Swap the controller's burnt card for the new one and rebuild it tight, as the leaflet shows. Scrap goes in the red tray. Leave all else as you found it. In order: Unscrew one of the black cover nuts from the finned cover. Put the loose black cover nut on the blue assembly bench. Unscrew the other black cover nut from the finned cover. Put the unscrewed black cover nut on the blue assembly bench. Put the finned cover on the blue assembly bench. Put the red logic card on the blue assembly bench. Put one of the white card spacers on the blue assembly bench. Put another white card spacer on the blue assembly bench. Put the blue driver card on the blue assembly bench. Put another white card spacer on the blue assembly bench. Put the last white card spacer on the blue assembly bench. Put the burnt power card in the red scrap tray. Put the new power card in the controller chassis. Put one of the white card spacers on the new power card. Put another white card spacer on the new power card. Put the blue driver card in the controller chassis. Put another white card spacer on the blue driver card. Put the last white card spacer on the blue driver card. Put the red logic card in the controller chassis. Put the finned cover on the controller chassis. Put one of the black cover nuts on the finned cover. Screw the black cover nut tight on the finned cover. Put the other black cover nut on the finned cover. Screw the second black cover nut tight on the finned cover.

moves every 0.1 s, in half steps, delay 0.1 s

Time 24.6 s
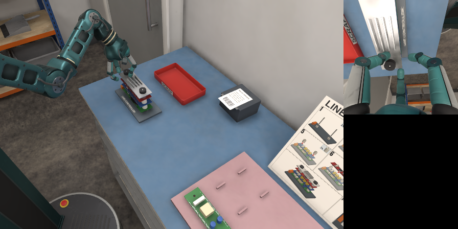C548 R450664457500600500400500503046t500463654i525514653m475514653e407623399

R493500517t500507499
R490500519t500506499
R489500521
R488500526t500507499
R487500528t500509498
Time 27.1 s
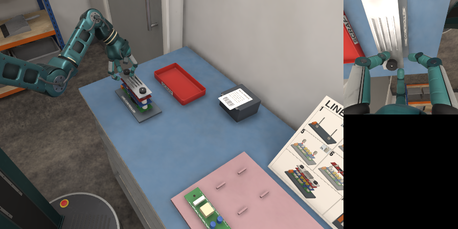C548 R450664457500600500400500503046t500463654i525514653m475514653e408623399

R490500519t500505499
R489500521t500506499
R490500525t500508498
R488500526t500510498
R483500523t500512497
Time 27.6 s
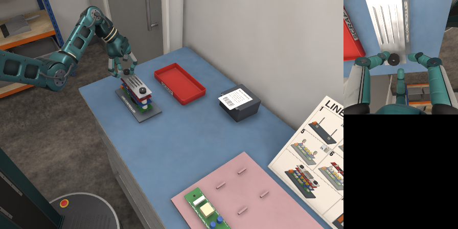C548 R449664462500600500400500504046t500463654i525514653m475514653e408620403

R480500520t500513497
R477500513t500514496
R476500504t500512496
R478500497t500507497
R482500492t500499501
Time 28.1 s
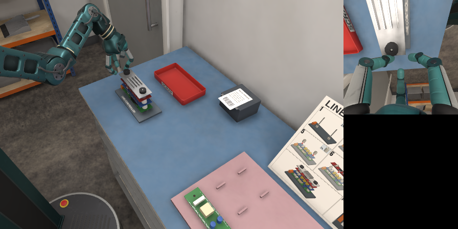C548 R445664467500600500400500503037t500477651i525514653m475514653e406618406

R491500486t500494502
R502500482t500494502
R508500480t500495501
R513502476
R513502472t500492503
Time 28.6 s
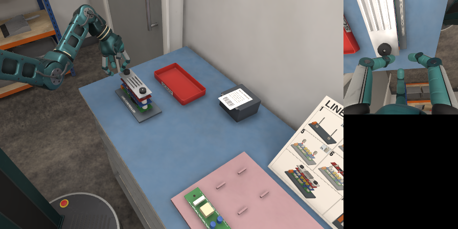C548 R443663464500600501400500502037t500477650i525514653m475514653e404621403

R515504471t500490504
R520506474t500488504
R521506482t500485505
R518506491t500484505
R511504502t500483505
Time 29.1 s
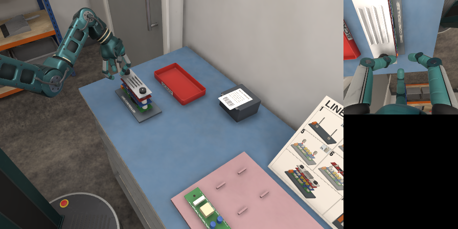C548 R445663457500600500400500503036t500478650i525514653m475514653e405624399

Rt500487503
Rt500493501
Rt500497500
Rt500499500
R509502501t500502499
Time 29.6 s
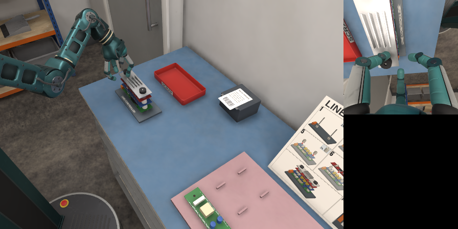C548 R446664457500600500400500504046t500463655i525514653m475514653e406624399

R518502498t500504499
R523500500t500504499
R520500503t500504499
R510500509t500504499
R498498518
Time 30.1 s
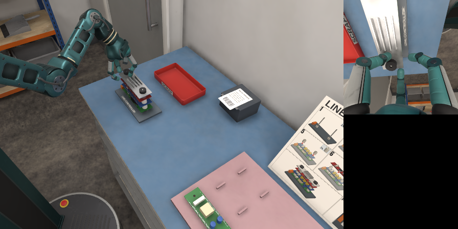C548 R450664457500600500400500503043t500468653i525514653m475514653e407623399

R490500520t500502500
R487500522
R486500526t500505499
R487500528t500508498
R484502527t500510498
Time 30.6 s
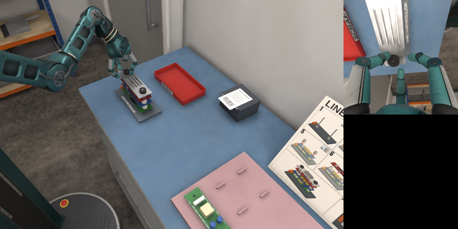C548 R450663461500600500400500504045t500464654i525514653m475514653e408620403

R480502522t500512497
R476500515t500513497
R475500507t500511497
R476500498t500508497
R481500494t500500499
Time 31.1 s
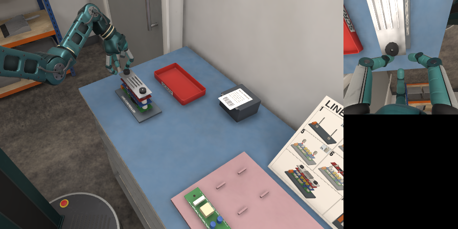C548 R445664467500600500400500503037t500476652i525514653m475514653e406618406

R490500489t500495501
R500500483t500494502
R508500480
R511502477t500496502
R513502470t500493502
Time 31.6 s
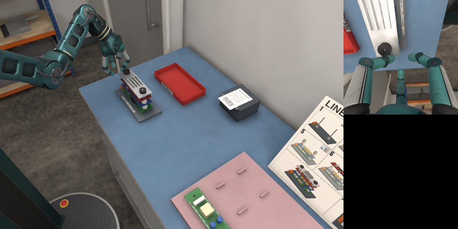C548 R443663465500600501400500502037t500476651i525514653m475514653e405621403

R514504469t500490503
R520506472t500488504
R524506477t500486505
R529506485t500484505
R530506494t500483504
